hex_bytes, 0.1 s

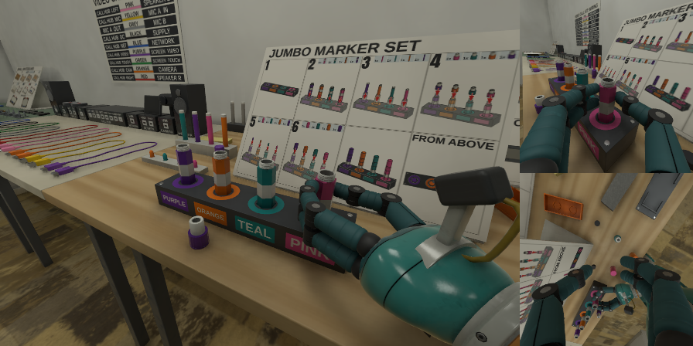R 313 -36 167, 1 100 0, 2 0 -100, 39, tips 0 -29 145, 12 28 146, -12 28 146. L 78 126 213, -35 0 94, 94 0 35, 20, tips 0 20 145, 12 -17 146, -12 -17 147. Base. Head 40 25. Camera 206, 0 42 91, 100 0 0

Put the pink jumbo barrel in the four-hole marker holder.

800800800800800800AFF80080080080080080080080080080D8017A9800800800CF08008158058007EE8048007ED806800800800800800
